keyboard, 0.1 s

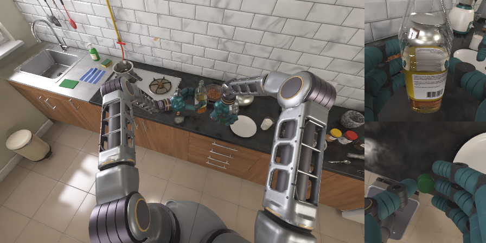R 283 999 700, 7 99 10, 99 -8 12, 32, tips 0 -30 232, 37 25 234, 0 30 235, -37 25 234. L 125 965 861, 92 16 35, 37 -12 -92, 73, tips 0 52 232, 37 -49 234, 0 -49 235, -37 -49 234. Camera 1136, 0 83 56, 100 0 0

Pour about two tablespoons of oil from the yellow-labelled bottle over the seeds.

R> d17 r13 s6 i1 q1 x15 thumb 0 -2 1 L> d14 r4 w3 k3 q1 l2 x15
